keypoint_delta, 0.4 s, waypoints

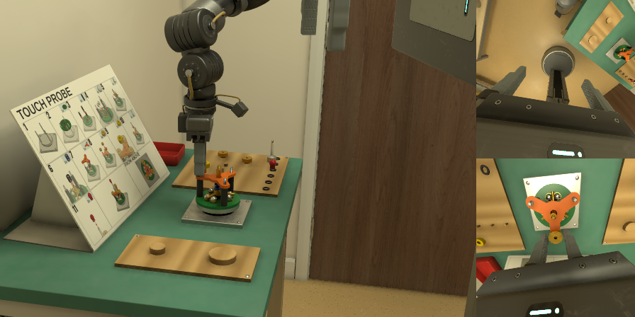R -66 495 1303, 0 100 0, -3 0 -100, 31. L 114 140 875, 0 100 0, -18 0 98, 110. Camera 592, 1 34 94, 100 -3 0

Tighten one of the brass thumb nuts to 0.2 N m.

R500501498469499491529499509 L500500500500500500501500500
